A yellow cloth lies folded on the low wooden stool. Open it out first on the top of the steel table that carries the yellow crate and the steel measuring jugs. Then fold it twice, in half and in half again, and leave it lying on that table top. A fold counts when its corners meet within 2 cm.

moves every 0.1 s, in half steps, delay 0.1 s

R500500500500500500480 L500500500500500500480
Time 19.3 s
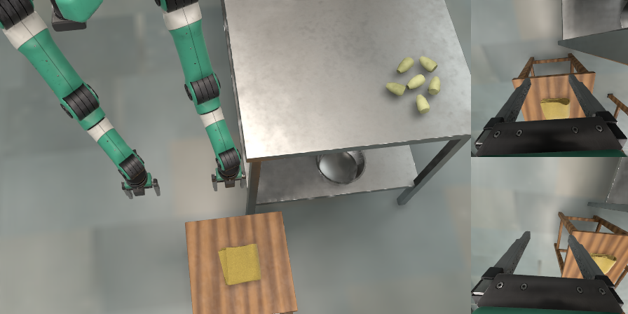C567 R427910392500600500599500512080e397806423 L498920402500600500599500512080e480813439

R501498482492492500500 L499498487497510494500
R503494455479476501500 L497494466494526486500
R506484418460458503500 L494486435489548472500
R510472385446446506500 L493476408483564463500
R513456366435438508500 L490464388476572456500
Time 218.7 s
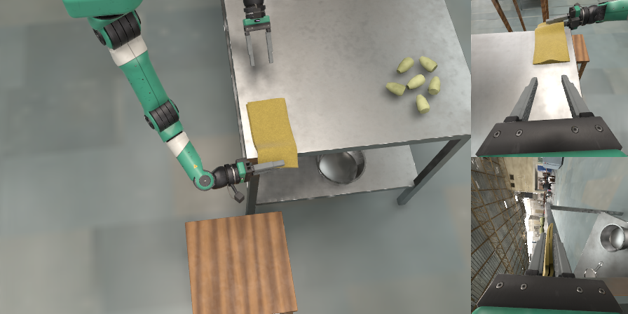C567 R541872405597507524493600498011e449836429 L525855485515562423402500481050e459830547

R500500500500500500497
hold
R500500500500500500497
hold
hold
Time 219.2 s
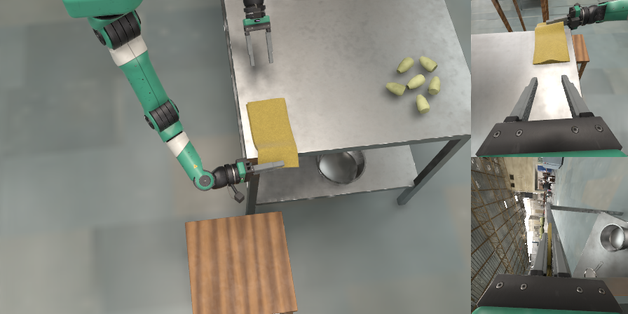C567 R541872405597507524493600499006e449836429 L525855485515562423402500481050e459830547

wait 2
R501494501490498499507
R500486503482498496500
R500478503470498493500
R500474506462500490500
R500470508456500490500
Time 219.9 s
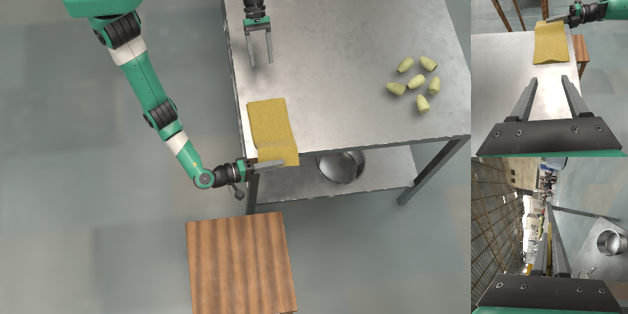C567 R541870405597507524496599486006e448837431 L525855485515563423402500481050e459830547

R499468513456500490500
R496468516458498489500
R496468518456498487500
R496466521456500487500
R496466527456500487500
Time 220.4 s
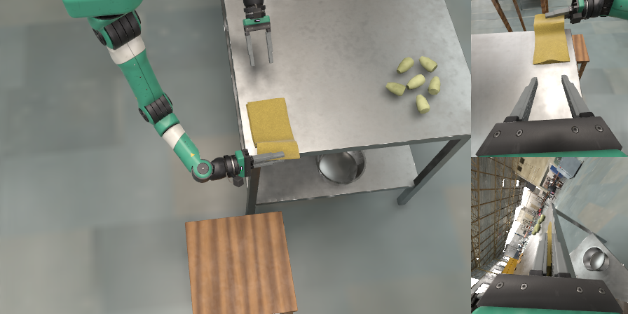C567 R540863408597507522504588454006e443840438 L525855485515563423402500481050e459830547

R494466528458500489500
R496466527458498489507
R496466527456500487500
R497464528456498487500
R496462533458500489500
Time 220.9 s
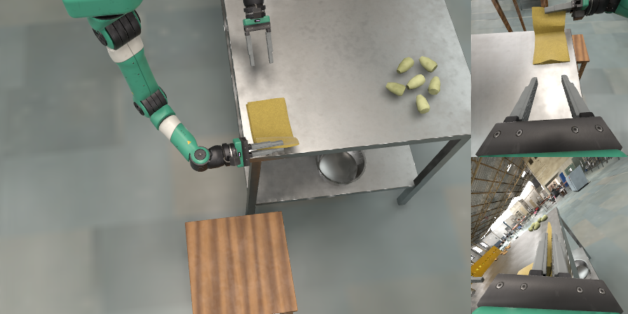C567 R539855414598505520512567427007e438843445 L525855485515562423402500481050e459830547

R494460534458500489500
R493456541456500490500
R492454545456498490500
R492452548456498493500
R493452547458498492500
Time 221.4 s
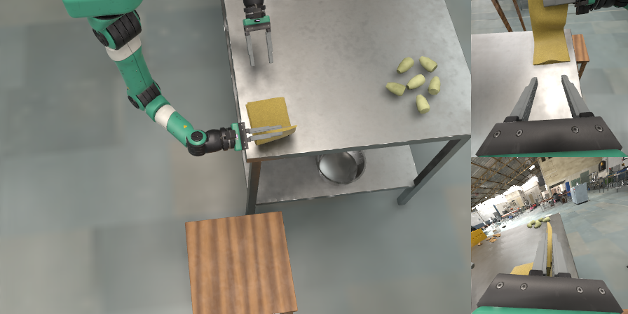C567 R538845423598504519516538409007e433844452 L525855485515563423402500481050e459830547

R492452548458500492500
R492450551459500493500
R490446558465500493500
R492442562472498494500
R490448558479498496500
